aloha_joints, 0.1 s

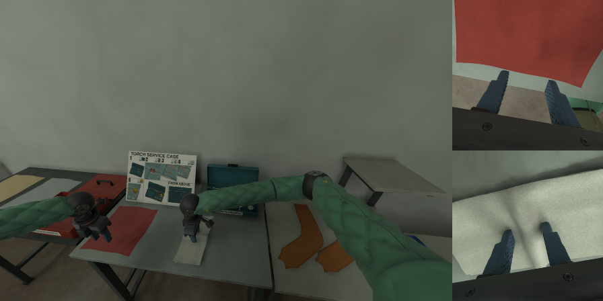R joints 72 18 -99 108 -112 82 15, 584 124 14, 0 0 -100, -98 20 0, 38. L joints 88 84 -111 121 77 -70 30, 551 509 74, 0 0 -100, -17 -98 0, 50. Torso joints 751. Camera 153 2 717, 87 -4 -49, -5 -100 0
[1.531, 1.464, -1.938, 2.120, 1.342, -1.226, 0.522, 0.46, 1.259, 0.310, -1.736, 1.885, -1.947, 1.423, 0.259, 0.34, 0.751]

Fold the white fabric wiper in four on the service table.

[1.531, 1.464, -1.938, 2.120, 1.343, -1.226, 0.521, 0.46, 1.256, 0.309, -1.738, 1.882, -1.948, 1.421, 0.257, 0.25, 0.751]
